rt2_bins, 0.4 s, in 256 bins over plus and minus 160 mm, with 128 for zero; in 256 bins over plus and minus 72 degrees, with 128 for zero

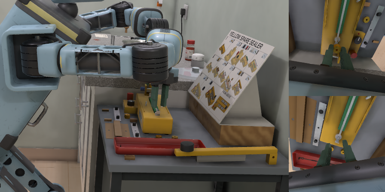R 460 -93 105, 1 0 -100, 85 53 0, 30. L 461 139 124, 0 0 -100, -100 3 0, 19. Base. Camera 217 -1636 536, 12 96 -25, 99 -10 9

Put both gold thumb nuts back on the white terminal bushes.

0 128 79 89 128 128 159 186 129 122 116 129 128 128 223 128 128 128
